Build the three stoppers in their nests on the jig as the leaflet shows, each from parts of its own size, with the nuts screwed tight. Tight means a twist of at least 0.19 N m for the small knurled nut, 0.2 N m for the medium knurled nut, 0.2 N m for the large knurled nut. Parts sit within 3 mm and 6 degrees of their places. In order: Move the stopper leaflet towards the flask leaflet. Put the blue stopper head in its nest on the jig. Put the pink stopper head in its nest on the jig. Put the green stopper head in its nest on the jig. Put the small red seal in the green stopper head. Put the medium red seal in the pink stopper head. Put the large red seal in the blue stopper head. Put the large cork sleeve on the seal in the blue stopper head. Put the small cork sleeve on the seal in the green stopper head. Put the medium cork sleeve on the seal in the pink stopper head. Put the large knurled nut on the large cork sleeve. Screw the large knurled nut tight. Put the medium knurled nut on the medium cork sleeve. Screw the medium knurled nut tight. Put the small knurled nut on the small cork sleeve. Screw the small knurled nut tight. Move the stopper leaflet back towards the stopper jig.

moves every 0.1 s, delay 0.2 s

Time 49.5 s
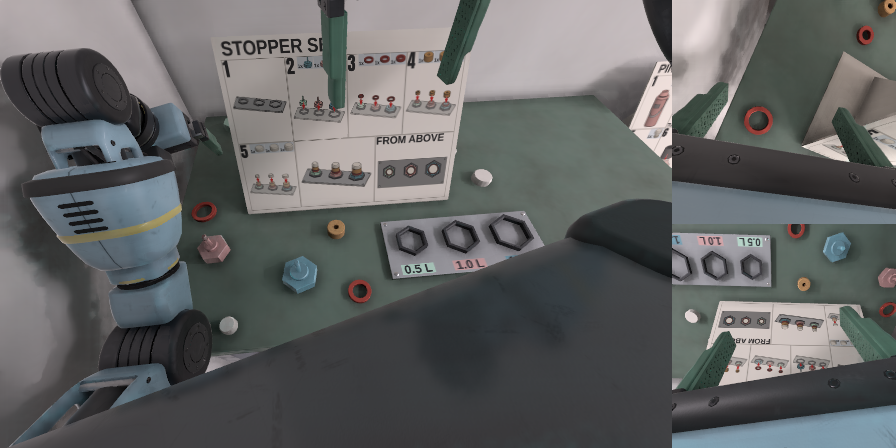C557 R510539315500600500406500466110e578519321 L428587341496588548594488530110e439595264

hold
B499499501
B498495505
B496491510
B494486514
B492481518
B490477523
B488474527
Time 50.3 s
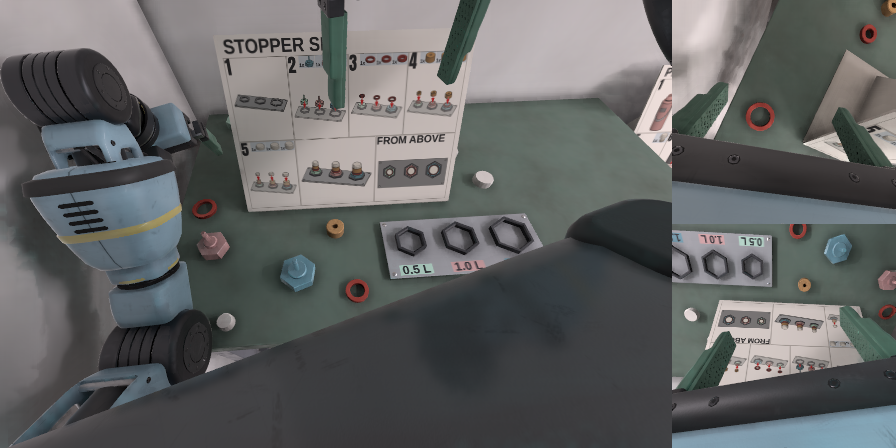C557 R510539315500600500406500466110e578519321 L428587341496588548594488530110e439595263

B487471530
B486468532
B485466534
B484464536
B484463538
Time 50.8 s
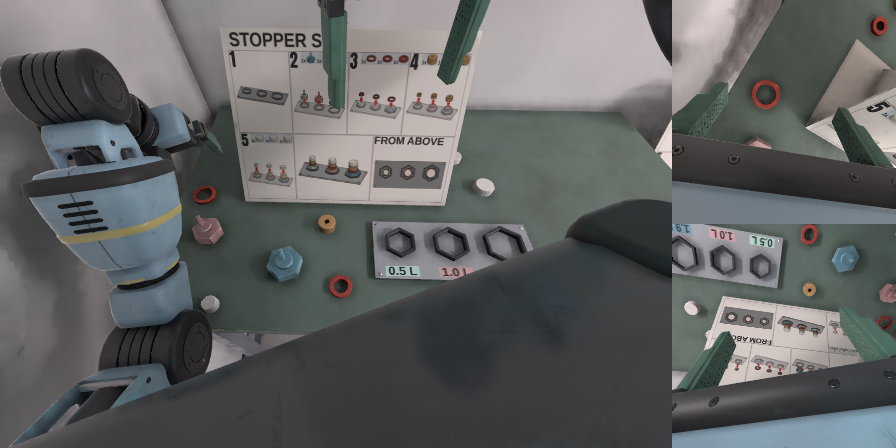C556 R510538315500600500406500466110e578519321 L428587341496588548594488530110e439595264

B484462539
B484463538
B484464537
B485464536
B485466534
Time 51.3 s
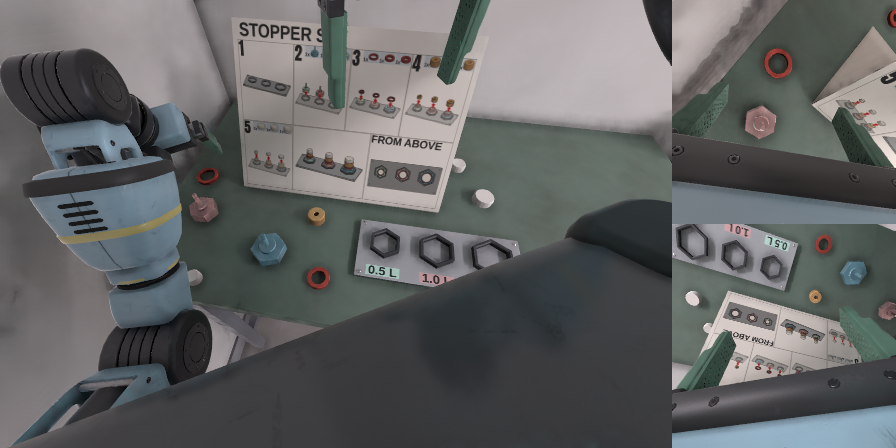C557 R509539315500600500406500466110e578519321 L428587341496588548594488530110e439595264

B486469532
B488472529
B489475526
B490479522
B492483517
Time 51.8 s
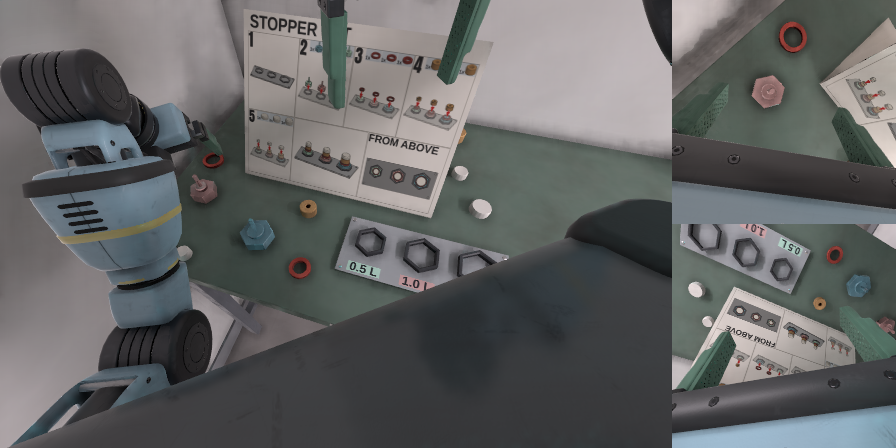C556 R509538315500600500406500466110e578519321 L428587341496588548594488530110e439595264

B494487513
B496491509
hold
hold
hold
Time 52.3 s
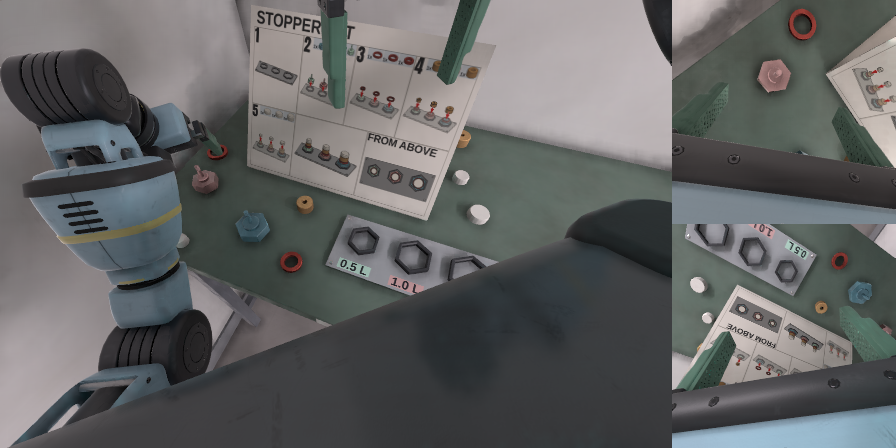C556 R509539315500600500406500466110e578519321 L428587341496588548594488531110e439595264

hold
hold
R500500506497507501460e503496498
R499500512494514501460e508493496
R499500515492516501460e510489494
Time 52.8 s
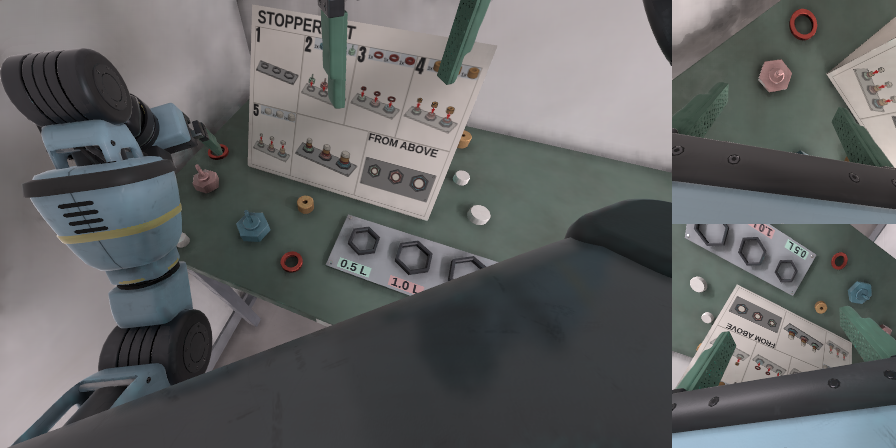C557 R510539315500600500406500466110e578519321 L428587341496588548594488531110e439595264

R499499515492517502470e511485492
R500499515493517502500e511486492
R500499514493517502500e507487493
R500500515492517502500e505494496
R499500516492517502500e502499499
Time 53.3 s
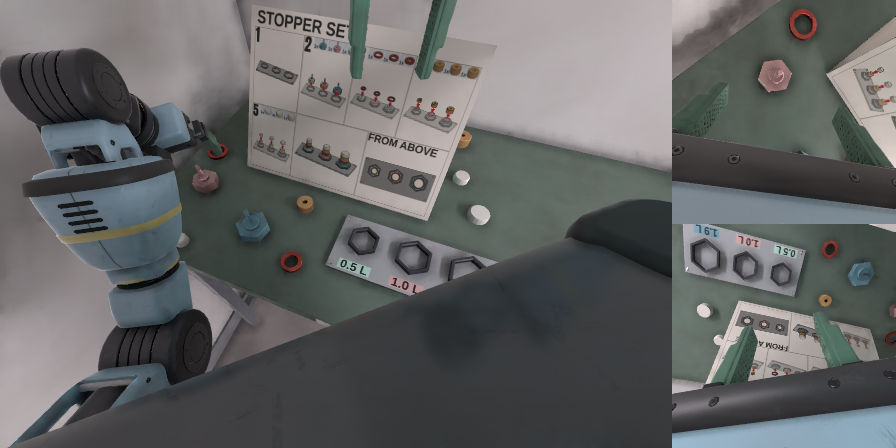C557 R509538323495599487400495495060e583513318 L428587341496588548594488530110e439595264

R499499516493516501500e500503501
R498499515493516501500e498503502
R498499514492517502500
R498498515492517502500
R499499515493517501500
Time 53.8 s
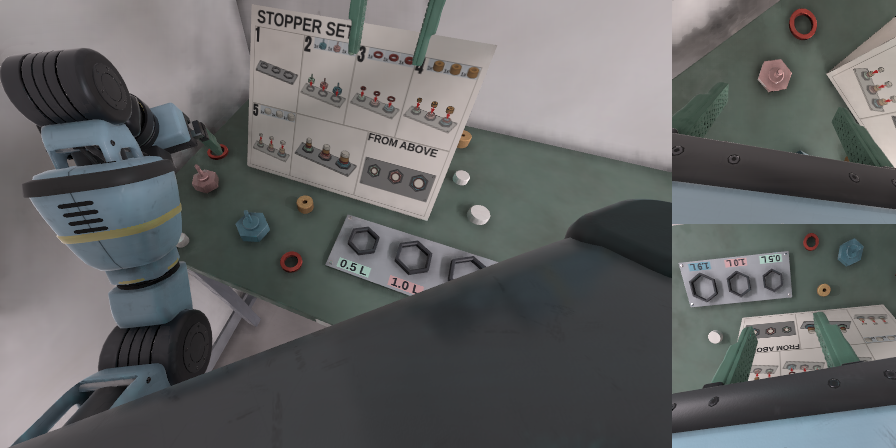C557 R509538331486596476404494528060e583512317 L428587341496588548594488531110e439595264

R499499515493517501500
R499499515493517502500
R498499515493516502500
R497499516492516502500
R497499517492517502500
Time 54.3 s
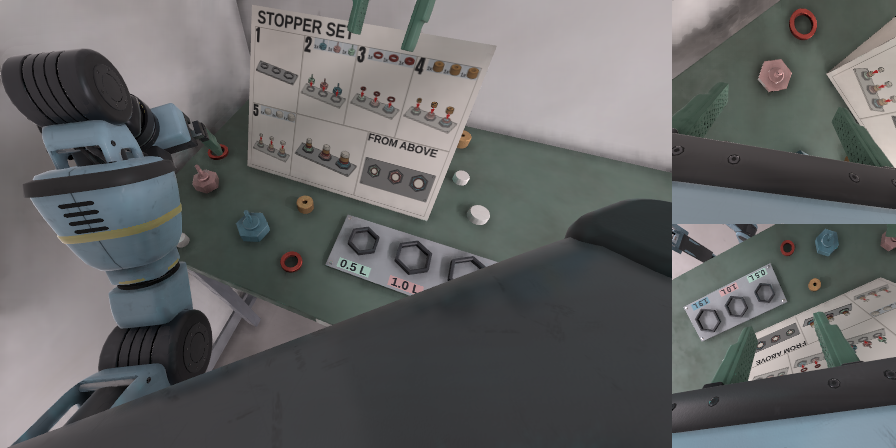C557 R508537339474591468419497558060e584514318 L428587341496588548594488531110e439595264

R498500517493517501500
R498500516493517501500e500500500
R498499515492517502500e502500499
R498499516493517502500
R498501517493516502500
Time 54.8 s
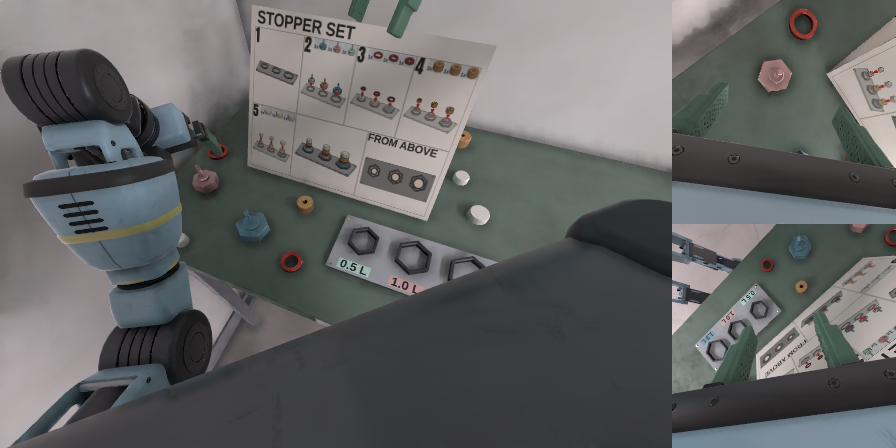C557 R507537348461585466441505581060e583516319 L428587341496588548594488531110e439595264

R498502517492516502500
R498501517492517501500
R498499517493517501500
R498498517493517502500
R498499517493517502500
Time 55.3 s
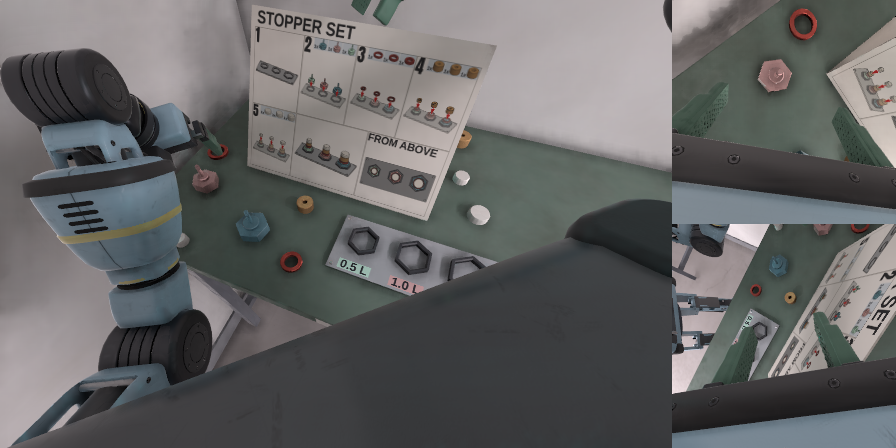C557 R506537358447579468469517594060e583517319 L428587341496588548594488531110e439595263

R498499517493517502500
R498499517492517502500
R498499518492516501500
R498499519493516501500
R498498519493517502500
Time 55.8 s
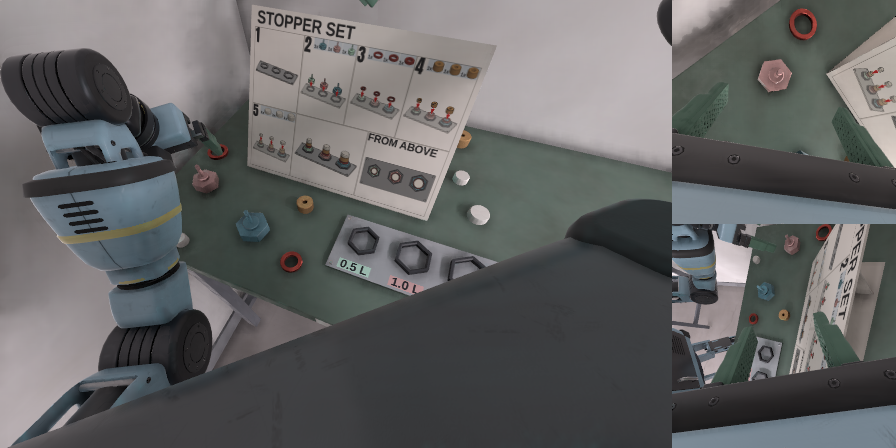C557 R505536367436573476499530595060e583519320 L428587341496588548594488531110e439595264

R500498518493517502500
R500498517493516501500
R499498516494514501500
R499499510496509501500
hold
